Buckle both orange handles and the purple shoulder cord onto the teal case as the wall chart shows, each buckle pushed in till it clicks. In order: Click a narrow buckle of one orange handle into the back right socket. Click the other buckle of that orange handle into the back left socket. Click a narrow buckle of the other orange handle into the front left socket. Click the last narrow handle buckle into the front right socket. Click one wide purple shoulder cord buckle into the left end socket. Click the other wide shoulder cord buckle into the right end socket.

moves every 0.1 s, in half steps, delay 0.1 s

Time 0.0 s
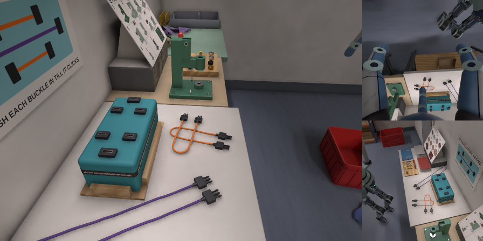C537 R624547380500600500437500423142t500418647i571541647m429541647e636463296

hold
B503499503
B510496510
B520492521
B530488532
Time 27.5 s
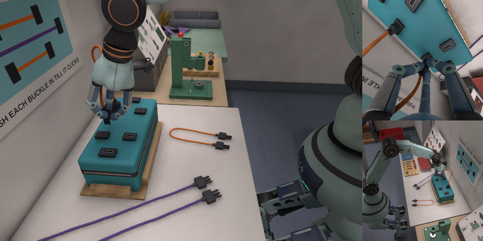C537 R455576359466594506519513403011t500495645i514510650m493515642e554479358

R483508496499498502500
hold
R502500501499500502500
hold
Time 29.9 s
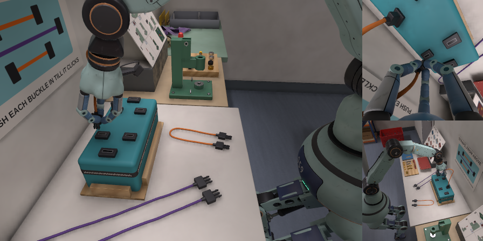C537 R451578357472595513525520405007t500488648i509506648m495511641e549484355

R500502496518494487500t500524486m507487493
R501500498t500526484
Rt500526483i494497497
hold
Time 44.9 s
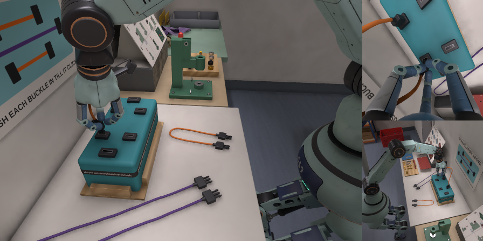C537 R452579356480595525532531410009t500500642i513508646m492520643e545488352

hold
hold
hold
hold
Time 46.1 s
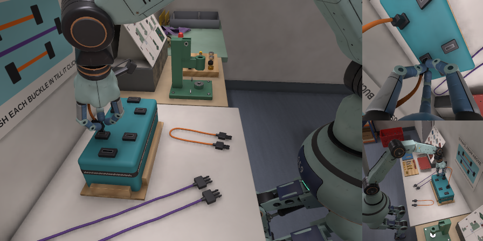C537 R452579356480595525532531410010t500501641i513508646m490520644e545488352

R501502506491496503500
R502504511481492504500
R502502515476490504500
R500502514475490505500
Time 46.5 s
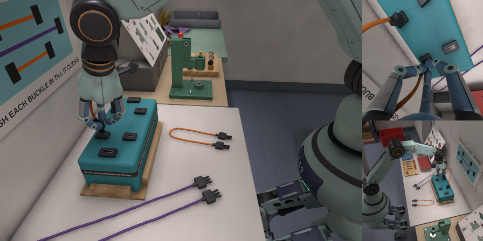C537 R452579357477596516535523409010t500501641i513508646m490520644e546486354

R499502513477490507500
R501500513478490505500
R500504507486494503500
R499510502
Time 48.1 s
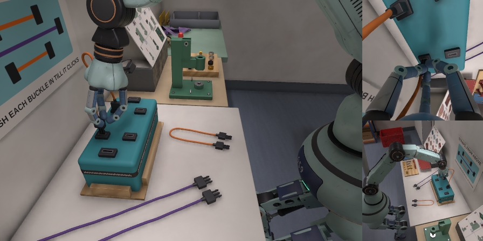C537 R452581360476596486557502418012t500503640i513508646m487520645e546486363

hold
hold
hold
hold
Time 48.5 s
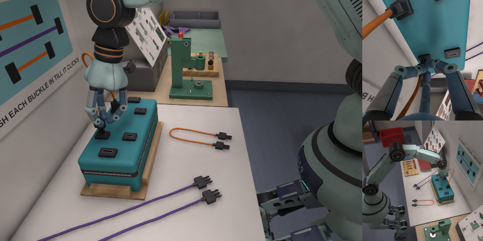C537 R452581360476596486557502418012t500503640i513508646m487520645e546486363

hold
hold
hold
hold
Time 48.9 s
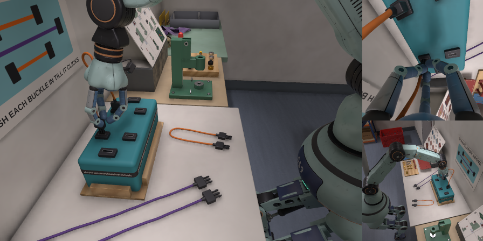C537 R452581360476596486557502418012t500503640i513508646m487519645e546486363

R498502499500492500500
R498504499499486502500
R498508499
R500508500
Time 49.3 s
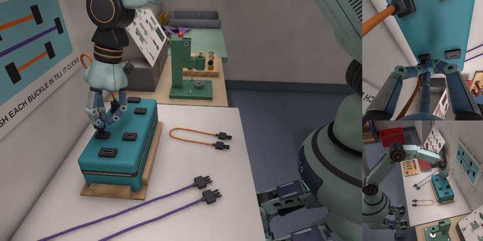C537 R451581360476596484562502421012t500503640i513508646m487519645e546487363

R500506500
hold
hold
hold
R500504500
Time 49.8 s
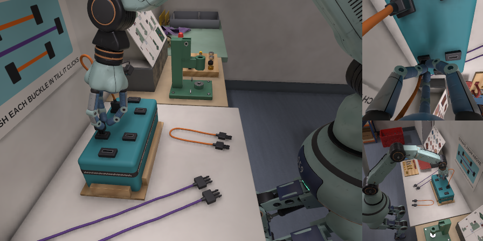C537 R451582360476596484562502421012t500503640i513508646m486519645e545487363

R500508500
R498512499
R498514499
R498516499
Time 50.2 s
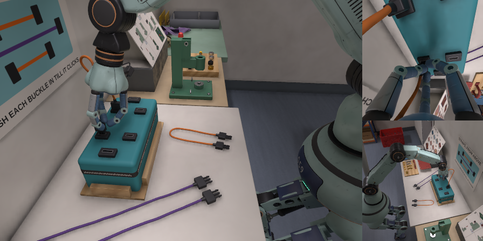C537 R451584360476596484562502421012t500503640i513508646m486519645e545487363

R498516499
R498516499
R498518499
R498522499
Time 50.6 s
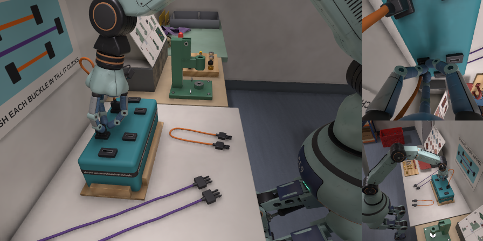C537 R451585360476596484562502421013t500504639i513508646m486520645e544488363

R498524499501500498500
R498524499
R499522497
R499528497
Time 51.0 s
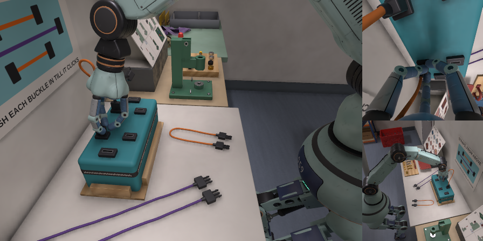C537 R451586360475596484562503421014t500504639i513508646m486521645e544489364

R499530497
R499530497t500484510i499500500
Rt500475514
Rt500468514
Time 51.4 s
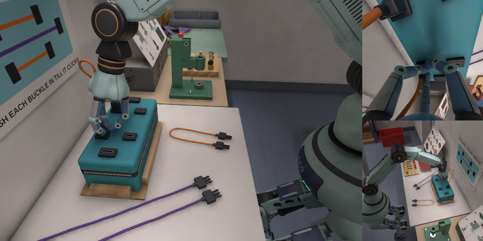C537 R452588360475596483562502421008t500500642i512506645m485517645e544489364

Rt500474508i501505503
R497502505500500500500t500492501i503509504
Rt500512496i503513505
R497504505t500519494i504517505
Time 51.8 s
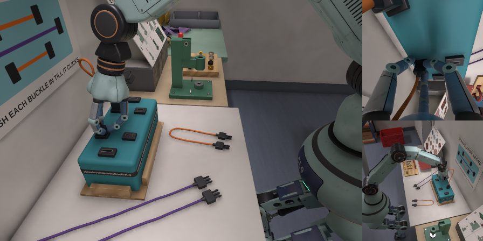C537 R451588359475596484562502422021t500475652i512504645m489512643e544489363

Rt500515495i504519505
Ri506520505
Rt500505498i507521505
R500506504501500498500t500507497i508521504
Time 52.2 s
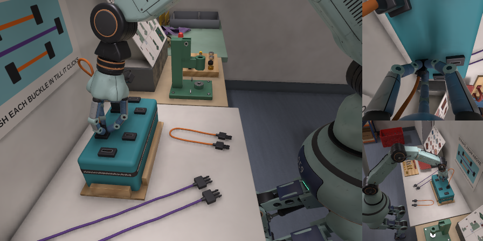C537 R451587359475596484562503422011t500491647i511507646m488514644e544489363

R498502506t500508496i509520504
R498500506t500510495i509507503
Rt500511493i498489498
Rt500511493i494484497
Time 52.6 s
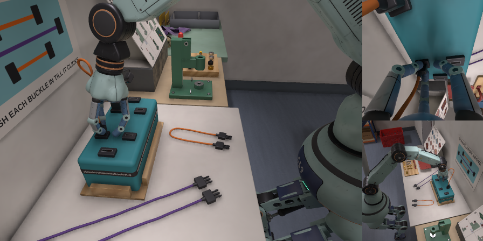C537 R451588359476596484562503422022t500493646i519525650m489514644e544489363

Rt500511493i494486497
hold
Rt500500501i499498499m510490494
R501498506t500500501i501502500m502497499
R501496506t500499500i503504501m499501500
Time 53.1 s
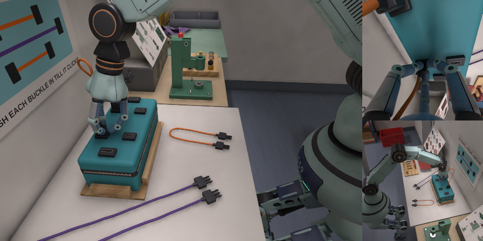C537 R451588359476596484562503422012t500493646i514511647m489514644e544489363

R504492505t500497499i505506501m497501500
R511488502t500491499i507505500m495502500
R525482502499502497500t500479500i512505499m483505500
R540478504499502494500i509501499m481506501
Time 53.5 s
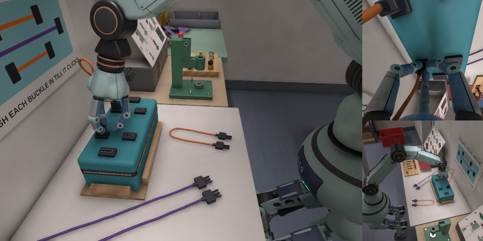C537 R452586360476596485562503422022t500489646i518515648m484517645e545488363

R561480513499504490500m485502501
R579486522500506486500t500495501i502498500m497497501
R589492528499510476500m505494501
R595500530498514466500
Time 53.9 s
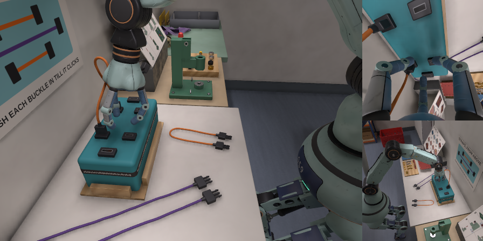C537 R465582363482597485559499420049t500471646i526516647m468520646e553481364

R596508528501514458500
R594514524501514453500
R588526523502514449500
R581538526503514447500
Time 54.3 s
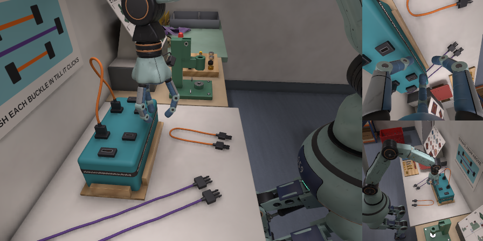C537 R486583369508599486548484414045t500470647i526515647m473515647e556478366

R575548527503514447500
R573554528503514447500
R573554530504514450500
R573556528502512452500
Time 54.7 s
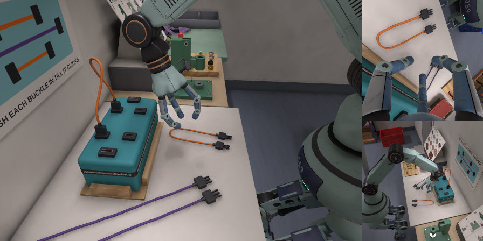C537 R504592375542589485529471409044t500470647i526515647m474515647e547486369

R569558523501510458500
R556558512500508467500
R542554505498504477500
R528548501496502483500
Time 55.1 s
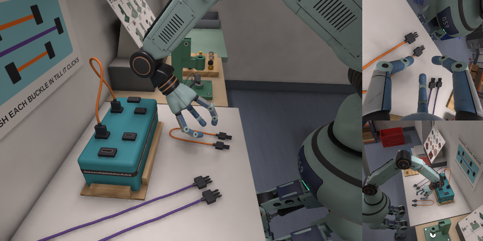C537 R519604379566572481511465407044t500470647i526515647m474515647e538498374

R517538499498502489500
R510528499499500494500
R504514500
R503504499500500500500
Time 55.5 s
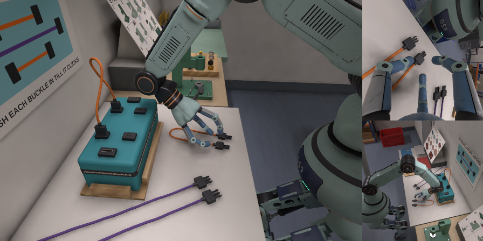C537 R524613379572566479507463408044t500470647i526515647m474515647e533506377

hold
hold
R515508495
R531516489
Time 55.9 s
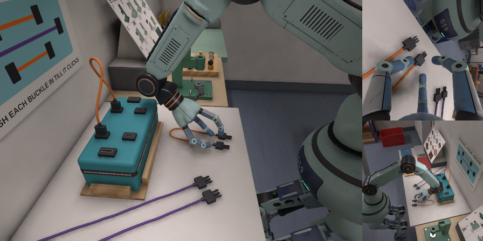C537 R524613379572566479507463408044t500470647i526515647m474515647e533506377

R531518489
R524516492
R512512496
R506508499
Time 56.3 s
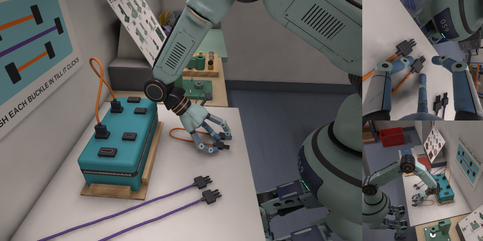C537 R530617377572566479507463408044t500470647i526515647m474515647e533505376

hold
hold
Rt500505500i494497500m505497500
R500504500t500511500i489494500m511494500
Ri489494500m511494500
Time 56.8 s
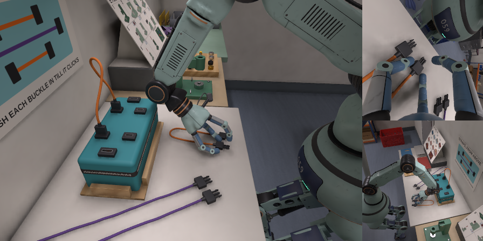C537 R531618377572566479507463407042t500472647i526515647m475515647e533505376

R500498500t500508497i489493495m511493495
R500494500t500512494i485491491m516489490
R500488500t500510494i490494493m513489491
R500482500t500514494i491495495m513487492
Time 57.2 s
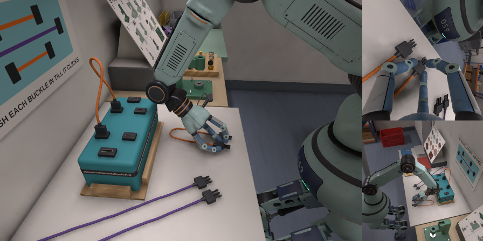C537 R531617377572566479507463408021t500479646i511507643m483513646e533505376

R502472501t500514494m510484493
R502466501i497498499
R500476500m510483493
Rm510482493
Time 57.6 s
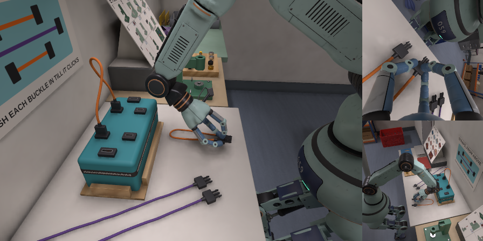C537 R531612377572566479507463408014t500480646i503502639m485515645e536501376

hold
R500500500
Rm510481492
hold
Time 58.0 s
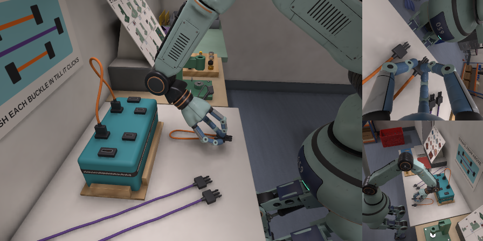C537 R531611377572566479507463408013t500480646i503501639m485514646e536501375

Rm509481492
Ri501501501
hold
hold
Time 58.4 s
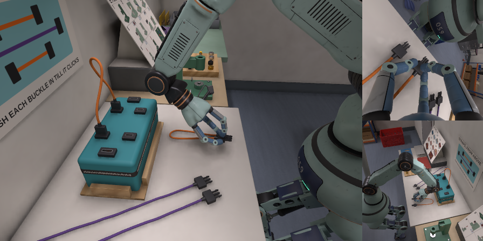C537 R531611377572566479507463408014t500480646i503501639m484513646e536501375

Rt501514494m508482493
R500498500
R500480500501500503500
R497456501505500508500
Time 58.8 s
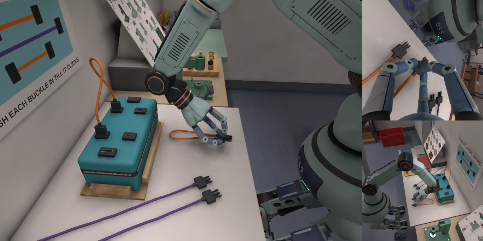C537 R531610377572566479507463408015t500480646i503502639m482512647e536500375

R496436500515502510500
R491426496525504509500
R480426490540506509500t501516492i498499498m513481490
R468432487552508507500t501518491i495497496m516479487
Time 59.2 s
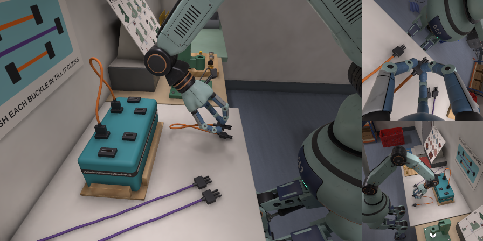C537 R529596377567574488507477403015t500480646i503502639m482512647e545489372

R456446479558512509500t501521490i493496495m519477485
R449462472562514511500t501524488i491495494m523476482
R447476468561516516500t501526485i491495493m526474478
R445482467561516520500t501525485i494496495
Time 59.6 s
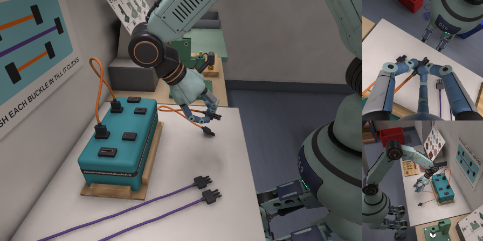C537 R519586373560578516498522402014t500481646i496498634m483514646e550483362

R445486467559518523500t501523487i499500500m523472480
R445488467555518528500t501521489i504503505m521472482
R447490468552520533500t501520490i506505506m520471482
R448490469550520537500t501519490m519471483
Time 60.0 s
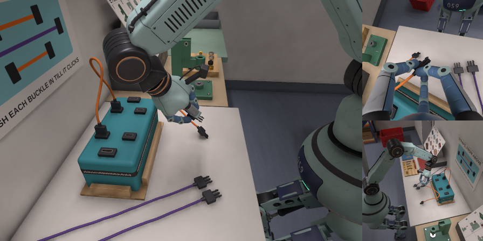C537 R507583366549576542478558422015t500482645i494497633m484514646e547485353

R448490469548520540500t501519490i503503503m518471483
R447488471545522545500t501519490m517472484
R449490472541522548500t501519490i499500499
R449492472540522549500t501519490i499498498m517473484
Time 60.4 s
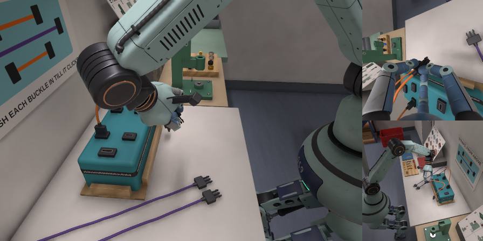C537 R495580360534571561446568451013t500481646i497500636m483514646e545489345

R449494472536522551500
R449494472532520554500
R451492476525516549500t501520489i499498499m518472483
R450494478518514542500
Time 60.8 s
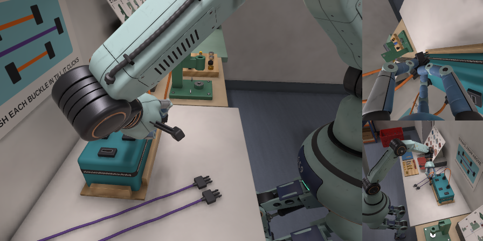C537 R483578354518564575417550477014t500481646i497499634m483514646e542494338

R445500489509510530500
R441508500501508520500
R446512506497506512500
R462512504497502508500
